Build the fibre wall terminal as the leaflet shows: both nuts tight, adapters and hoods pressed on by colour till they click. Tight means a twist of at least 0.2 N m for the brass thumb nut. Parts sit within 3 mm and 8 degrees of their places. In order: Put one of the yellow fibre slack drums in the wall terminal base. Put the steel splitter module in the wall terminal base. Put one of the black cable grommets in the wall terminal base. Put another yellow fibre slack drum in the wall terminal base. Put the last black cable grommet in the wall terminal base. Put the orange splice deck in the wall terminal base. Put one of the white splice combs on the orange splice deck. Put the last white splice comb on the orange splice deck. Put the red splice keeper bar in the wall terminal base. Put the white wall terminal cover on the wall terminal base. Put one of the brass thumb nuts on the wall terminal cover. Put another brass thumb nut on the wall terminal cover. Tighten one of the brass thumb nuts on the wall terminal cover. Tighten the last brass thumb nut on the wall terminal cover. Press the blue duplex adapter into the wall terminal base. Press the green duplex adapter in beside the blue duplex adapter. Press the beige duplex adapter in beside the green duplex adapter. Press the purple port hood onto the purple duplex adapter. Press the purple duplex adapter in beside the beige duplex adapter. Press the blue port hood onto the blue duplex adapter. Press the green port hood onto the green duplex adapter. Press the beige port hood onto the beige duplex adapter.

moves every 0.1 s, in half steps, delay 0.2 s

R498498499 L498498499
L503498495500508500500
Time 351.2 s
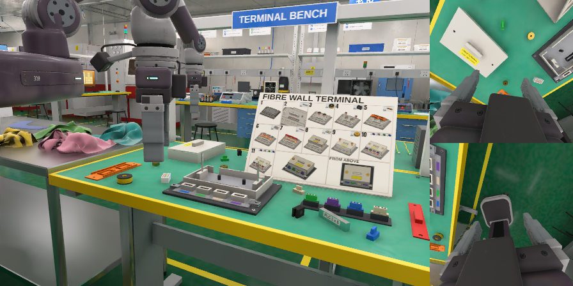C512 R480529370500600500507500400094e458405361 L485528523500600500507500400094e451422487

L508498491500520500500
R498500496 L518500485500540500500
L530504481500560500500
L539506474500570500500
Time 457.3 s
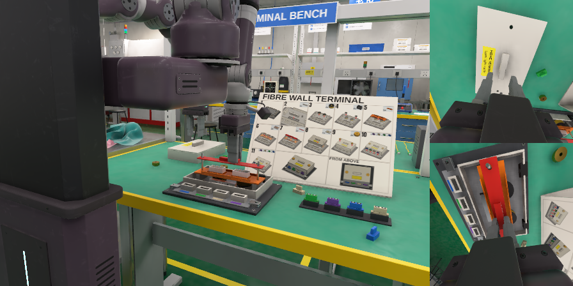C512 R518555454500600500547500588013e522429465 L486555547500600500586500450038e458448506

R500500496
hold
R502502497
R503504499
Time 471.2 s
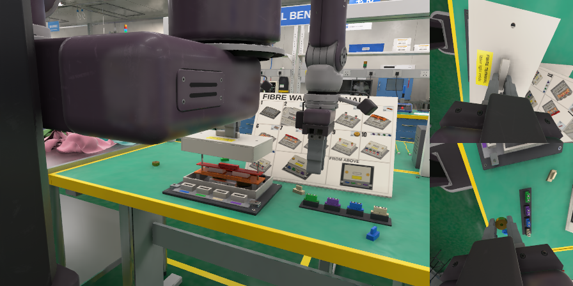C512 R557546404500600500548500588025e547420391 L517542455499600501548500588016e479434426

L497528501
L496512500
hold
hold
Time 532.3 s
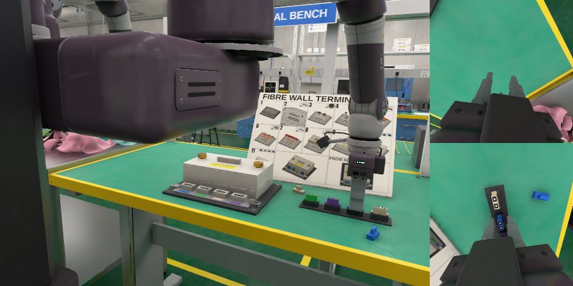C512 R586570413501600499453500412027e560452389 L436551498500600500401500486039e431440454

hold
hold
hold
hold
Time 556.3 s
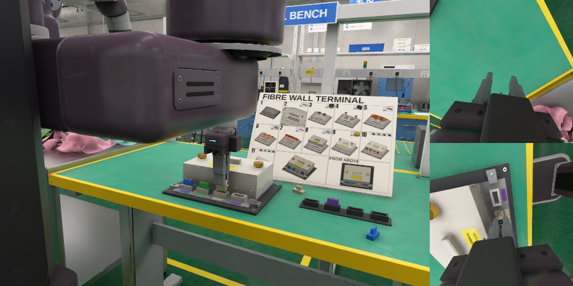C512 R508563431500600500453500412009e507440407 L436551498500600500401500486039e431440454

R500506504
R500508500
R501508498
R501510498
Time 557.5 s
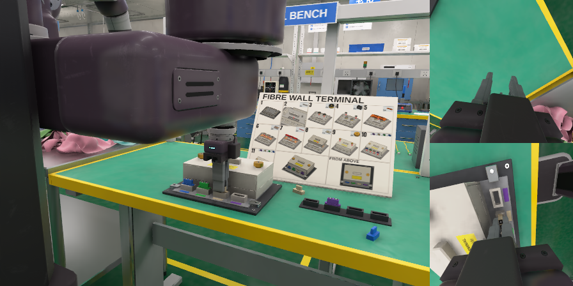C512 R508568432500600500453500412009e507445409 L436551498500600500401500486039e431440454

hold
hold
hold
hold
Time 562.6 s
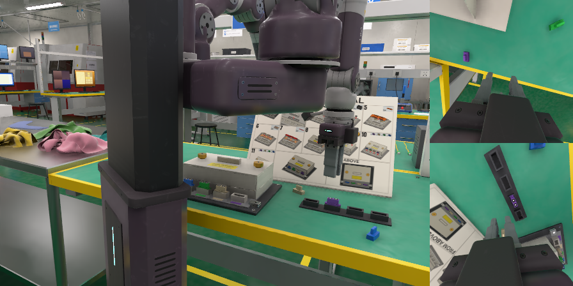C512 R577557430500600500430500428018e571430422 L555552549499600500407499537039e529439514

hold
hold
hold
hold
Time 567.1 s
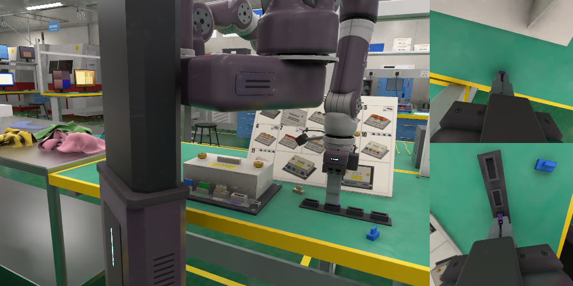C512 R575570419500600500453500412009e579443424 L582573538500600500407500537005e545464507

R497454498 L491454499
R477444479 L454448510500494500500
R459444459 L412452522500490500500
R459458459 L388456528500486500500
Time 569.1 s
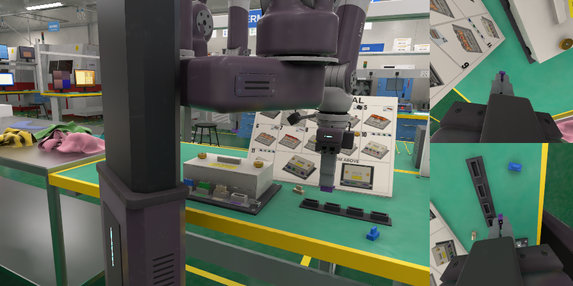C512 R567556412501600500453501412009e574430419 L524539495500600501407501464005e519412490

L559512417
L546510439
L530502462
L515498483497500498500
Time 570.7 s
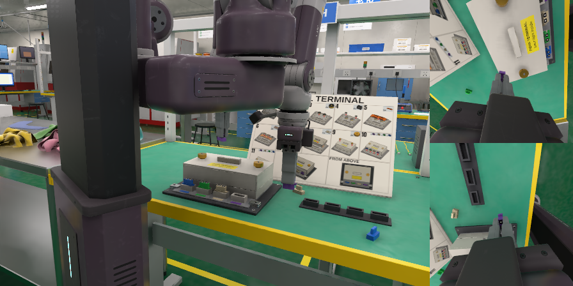C512 R540556416501600501466501406009e545430424 L501541474500600500415500447005e493415470

B462515532
B473511522
L507500500 B486506512
hold
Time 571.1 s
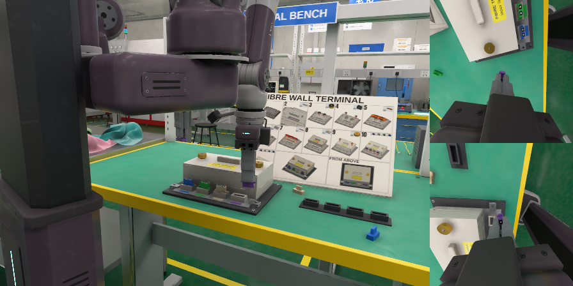C512 R520556416501600501476501403009e526430425 L476541470500600500421500439005e469415466

hold
hold
hold
R495498497500500500500
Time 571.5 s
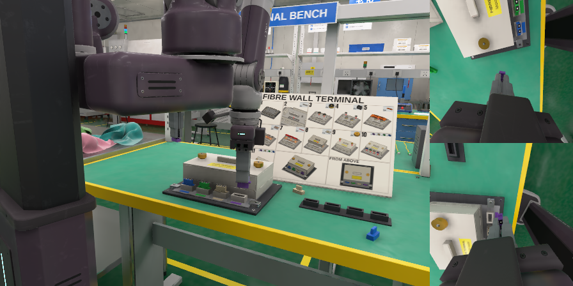C512 R521556417500600500476501403009e525430425 L476542470499600500421499439005e468415466

hold
hold
hold
hold
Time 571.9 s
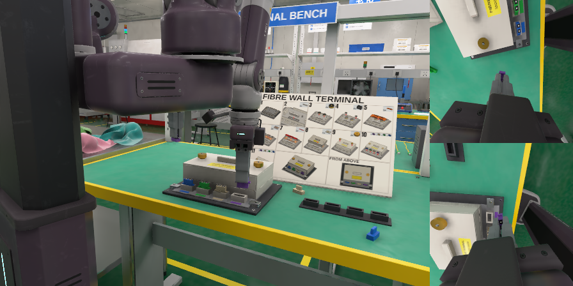C512 R520556416500600500476500403009e525430425 L475541470500600500421500439005e468415465

R498492515500512500500
R496488530500526500500
R493504543500532500500
R493526547500532500500
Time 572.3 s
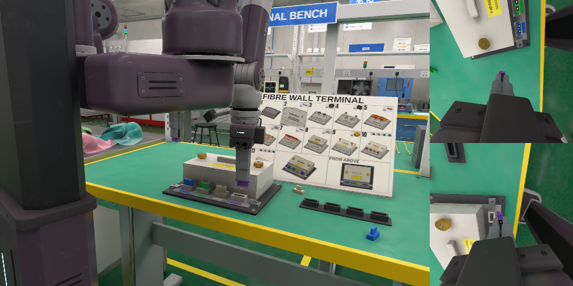C512 R520555419500600500470500405009e524429425 L475542470500600500421499439005e468415466

R496536530500522500500
R499536509
R498524499503500499500
R498510496
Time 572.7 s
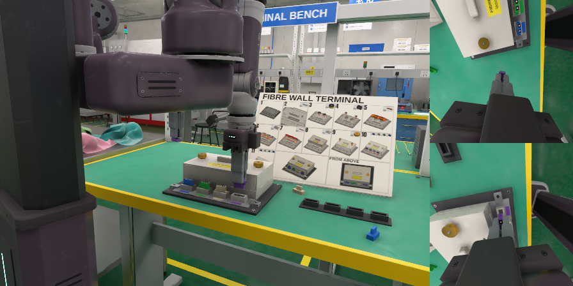C512 R519562427500600499452499412009e521435431 L475542470500600500421499439005e468415465

hold
hold
hold
hold
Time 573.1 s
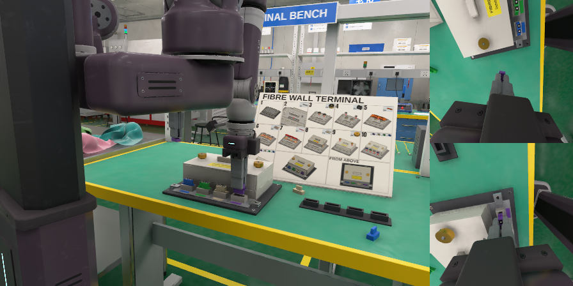C512 R519564426500600500453500412009e521437432 L475542470500600500421500439005e468415465

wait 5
R498500499
R498502499
R499504497
R499506497
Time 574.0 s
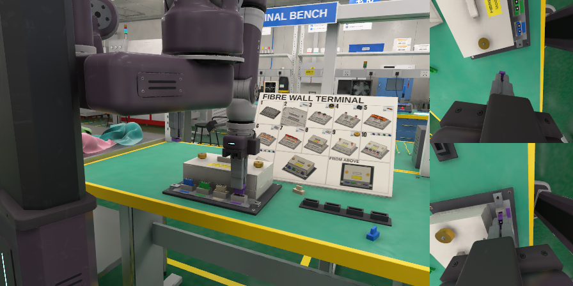C512 R519564426500600500453500412009e521437432 L475542470500600500421500439005e468415466

R498508499
R498508499
R499508497
R498512496
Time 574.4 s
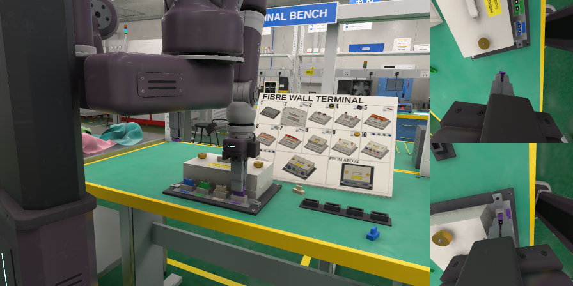C512 R519566426501600501453501412009e521439432 L475542470500600500421500439005e468415466

R497514498
R497512498
R497512498
R498514499
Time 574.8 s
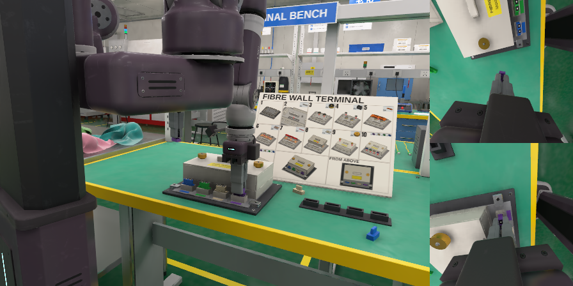C512 R519567426501600500453501412009e521441433 L475542470500600500421500439005e468415466

R498516499
R498516499
R498498499
hold
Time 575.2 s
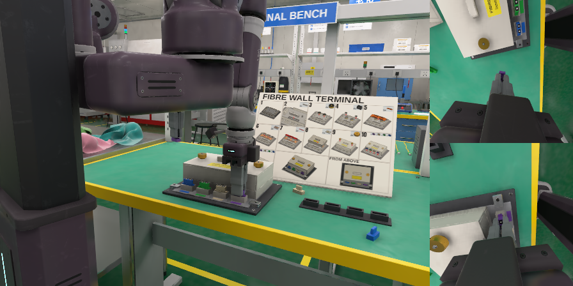C512 R519568426501600500453501412009e521442433 L475542470500600500421500439005e468415466

hold
hold
hold
hold
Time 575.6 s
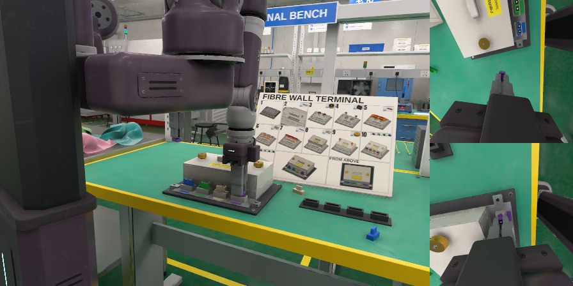C512 R519568426501600500453500412009e521442433 L475542470500600500421499439005e468415465

hold
hold
hold
hold
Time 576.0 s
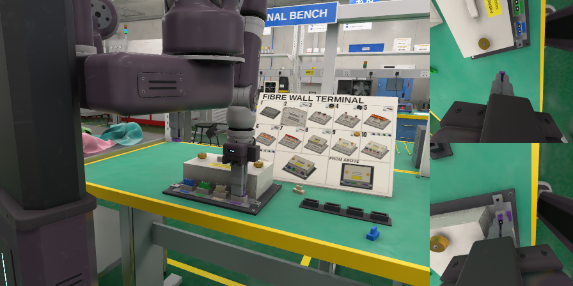C512 R519568426501600500453500412009e521442433 L475542470500600500421499439005e468415466

R498498499500500500514
R498498499500500500509
hold
hold
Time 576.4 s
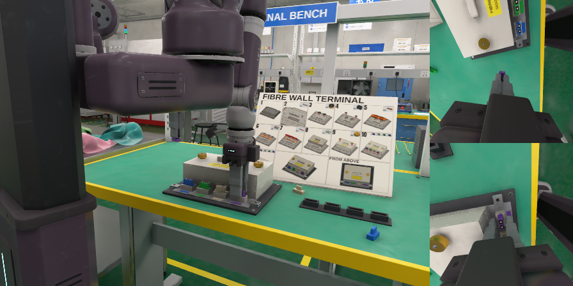C512 R519568426501600500453500412018e521441433 L475542470500600500421499439005e468415466

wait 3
Re493498477 Le502500501
hold
R499498497
hold
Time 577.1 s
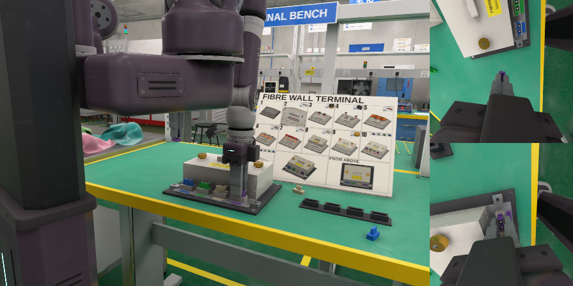C512 R519568427500600500453500412018e520441430 L475542470500600500421499439005e468415465

hold
Re464502411
Re461504405
Re460504404
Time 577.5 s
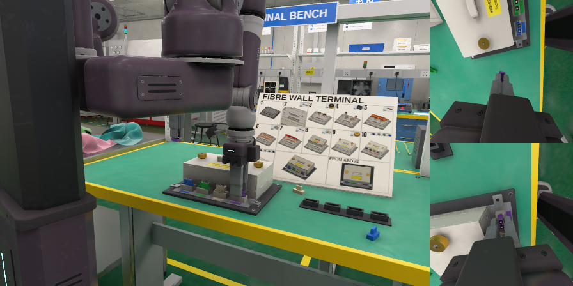C512 R519568426500600500453500412018e520441430 L475542470500600500421499439005e468415466

R498496499
R497480498
R498458496 L502500497
R512432488500492500500 L516500481500496500500
R531418475500480500500 L534502462500490500500
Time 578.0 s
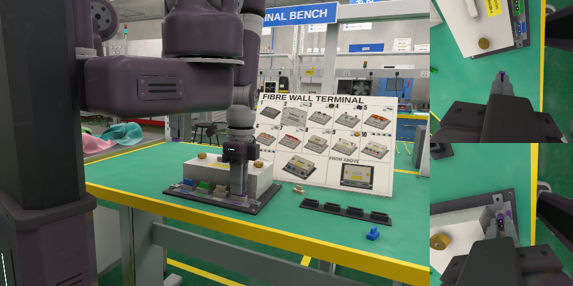C512 R519565426501600500453500412018e520437429 L475542470500600500421499439005e468415465

R564446459500464500500 L559508440500482500500
R594486449500448500500 L582512421501476498500
R607510442497442501500 L592514413499474497500
R604516439498442499500 L592512413497474498500
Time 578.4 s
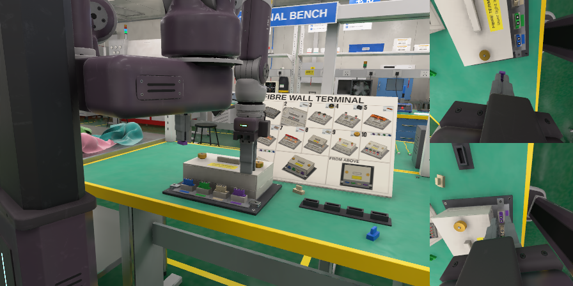C512 R529552420500600501472501404018e531425416 L485544461499600501428500431005e481417456

R575512452498454499500 L569504432497480498500
R546508469498470499500e469522428 L544500457497488498500
R532504482499480497500 L534496471498490496500
R529502482501482498500 L527498470499492497500e523502477
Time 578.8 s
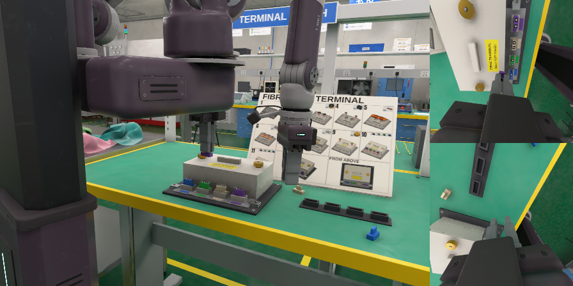C512 R549556409499600500509500400018e540429403 L501547444499600500440500420005e493420443

R534504478498482499500e522510483 L530500469500492500500e517504475
R537508480498482499500 L535502472500492500500e507506476
R550512471500472500500 L544512461500488500500
R578512456501454498500 L557532439500484500500
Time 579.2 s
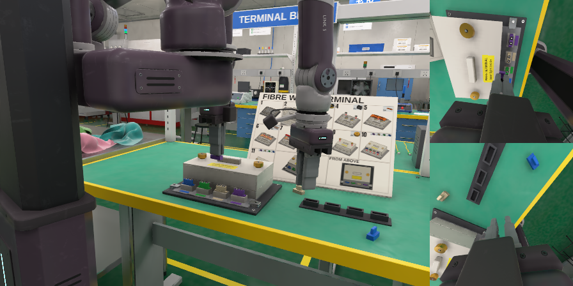C512 R556557405499600501523501403018e541432396 L507547438500600499445499417005e497421438

R594518444499446497500 L553550438500488500500
R594518444498450499500 L532554461
R581518455498462499500 L512546484499498497500
R558516469499480497500 L500526496
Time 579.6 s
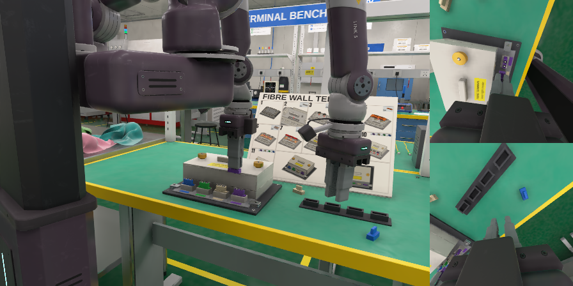C512 R574560396499600501554502416018e551439388 L519555427499600500452500412005e502432429

R533512480 L496510500
R512508491
R501506498
hold
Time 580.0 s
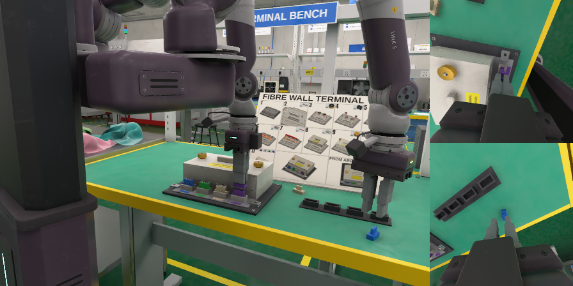C512 R585564390499600501564502424018e556444385 L520561426500600500453500412005e503435429

R500498500498500499500
R498498499
hold
hold
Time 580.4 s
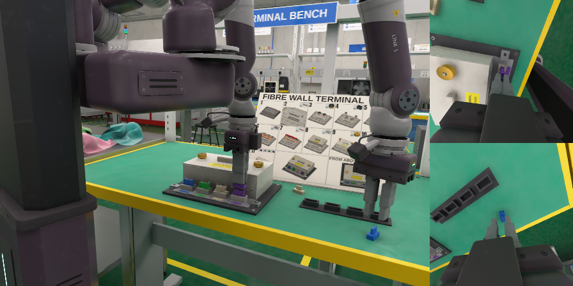C512 R585565390499600501564501423018e556444385 L520561426500600500453500412005e503435429

hold
hold
hold
R496496502 L497498501
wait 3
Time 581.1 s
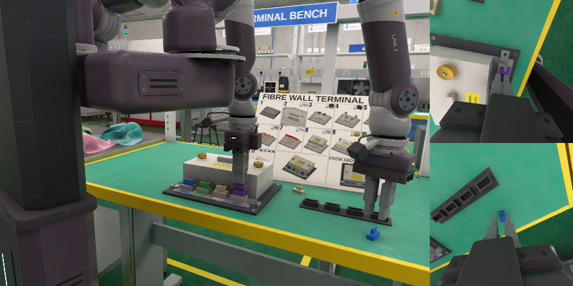C512 R585564390499600500564501423018e556444385 L520561426500600500453500412005e503435429

L497502501
L497506501
L497508498
L498508496
L498508496
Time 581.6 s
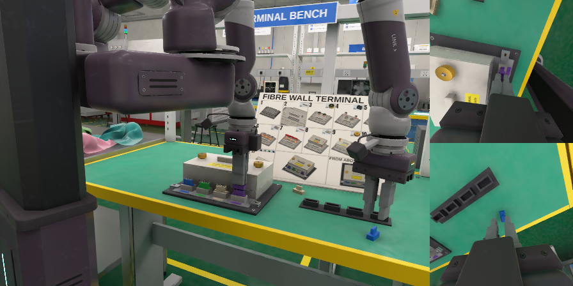C512 R585565390499600500564501423018e556444385 L520562426500600500453500412005e504437429

L495504501
L492502505498500499500
L493500503
R497498501 L494500499
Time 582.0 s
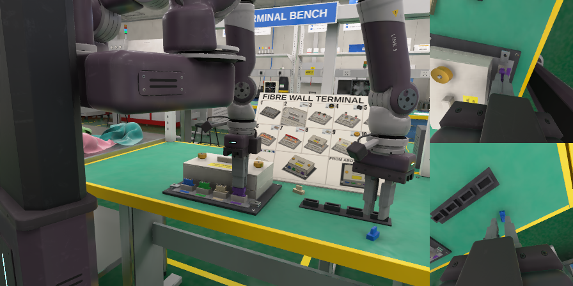C512 R585565390499600500564501423018e556444385 L519563426501600499453500412005e504438429

L496500495
L499500495
L498504496
R498498499 L498506499
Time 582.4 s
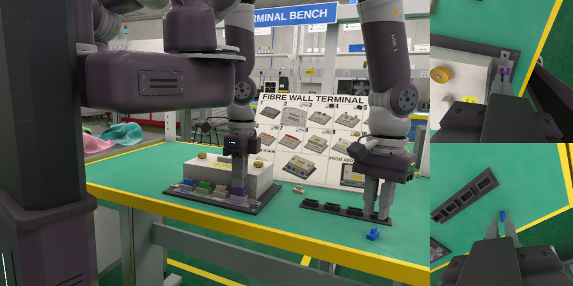C512 R585565390499600500564501423018e556444385 L519563426500600500453500412005e504438428

L497508501
L496510500
L497514498
L497516498
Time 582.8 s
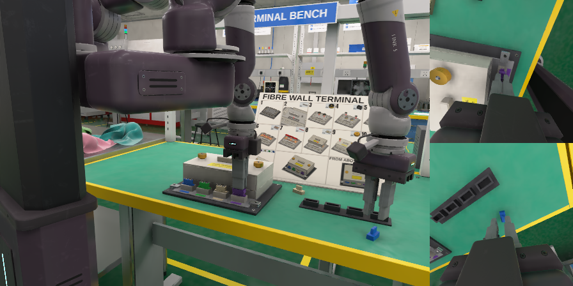C512 R585565390499600500564501423018e556444385 L520564426501600500453500412005e504439429

L497498501500500500500
hold
hold
hold
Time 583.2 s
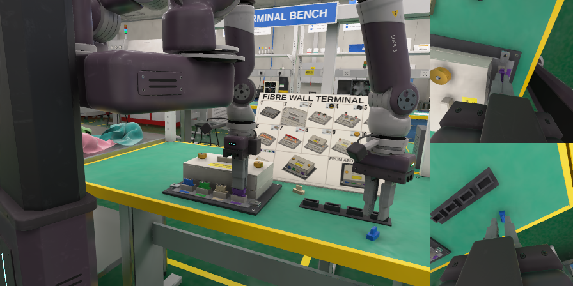C512 R585565390499600500564501423018e556444385 L520564426500600500453500412005e504439429

hold
hold
L498500499
L498502499
L498504499
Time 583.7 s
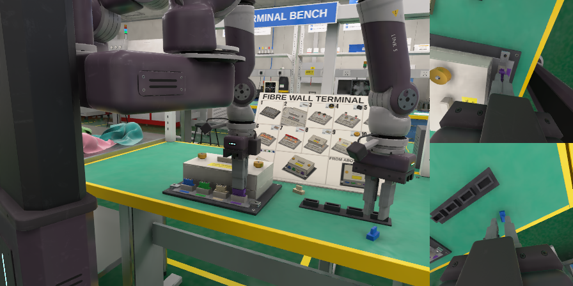C512 R585565390499600500564501423018e556444385 L519564426500600500453500412005e504439429

L498508499
L498510499
L498514499
L498516499
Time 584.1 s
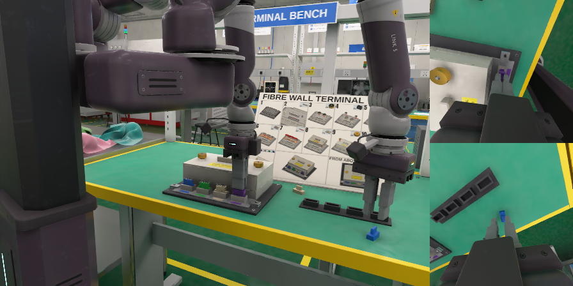C512 R585565390500600500564501423018e556444385 L520564426500600500453500412005e504439428

L498520499
L500500500
hold
L498500499
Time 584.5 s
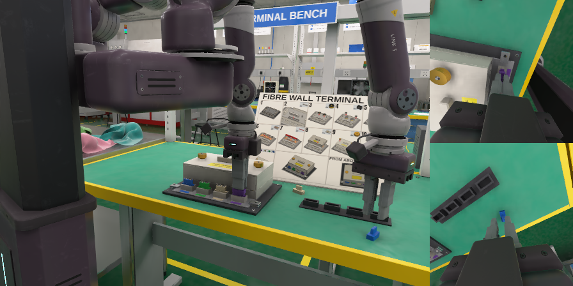C512 R585565390500600500564501423018e556444385 L520564426500600500453500412005e504439428

hold
hold
L498500499500500500500
L498498499
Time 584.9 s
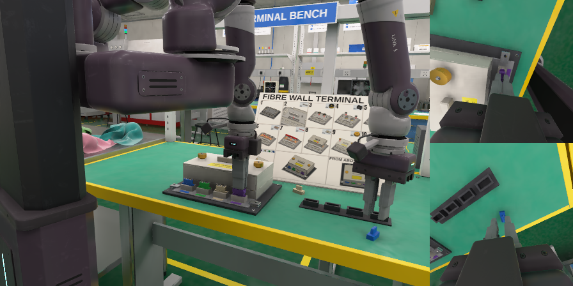C512 R585565390499600500564501423018e556444385 L520564426500600500453500412005e504439428

hold
hold
hold
R497502498500500500509 L498498499500500500514
R493518491500496500500 L498498499500500500509
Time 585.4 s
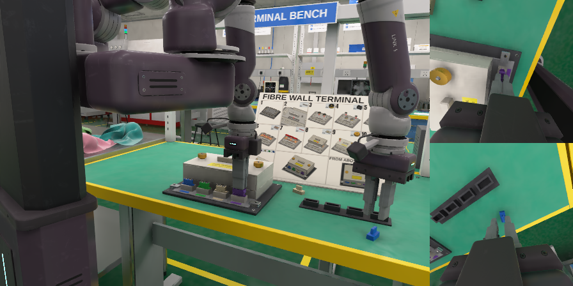C512 R585565390499600500564501423018e556444385 L520564426500600500453500412005e504439428

R491536488500494500500
R492538490 L497500501
R495530497
R496516500
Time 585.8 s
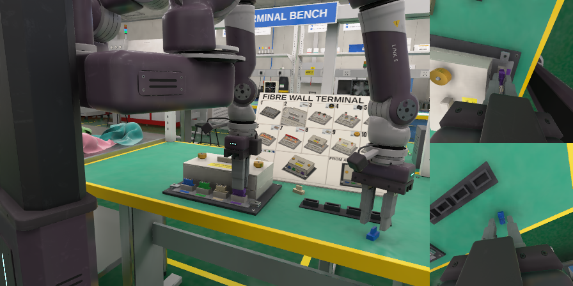C512 R584571388499600500566501425027e558449384 L520564426500600500453500412014e504439428

hold
hold
hold
R498498499500500500474
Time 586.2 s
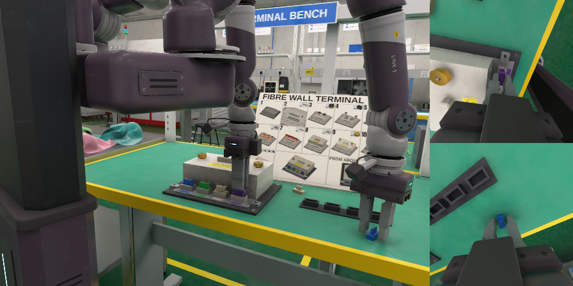C512 R584573388499600500566501425027e558451384 L520564426500600500453500412014e504439428

hold
hold
hold
hold
